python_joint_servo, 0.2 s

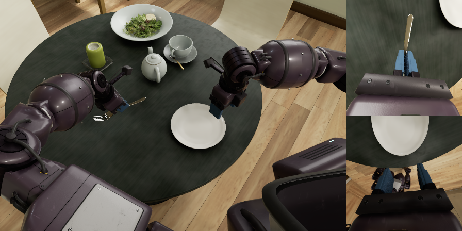R joints 125 43 -66 108 -90 97 -121, 637 48 193, 5 4 -100, 56 -83 0, 57. L joints -39 129 60 90 131 -46 -53, 761 352 96, 19 -41 -89, -91 -42 0, 6. Torso joints 65. Camera 167 293 820, 59 -12 -80, -16 -99 3
right.servo_j([2.189, 0.746, -1.155, 1.884, -1.563, 1.692, -2.110])
right.gripper.move(0.057)
left.servo_j([-0.686, 2.248, 1.045, 1.564, 2.287, -0.807, -0.933])
left.gripper.move(0.006)
torso.move(0.065)

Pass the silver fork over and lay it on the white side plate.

right.servo_j([2.184, 0.675, -1.173, 1.836, -1.608, 1.662, -2.234])
right.gripper.move(0.052)
left.servo_j([-0.694, 2.241, 1.069, 1.600, 2.304, -0.860, -1.071])
left.gripper.move(0.000)
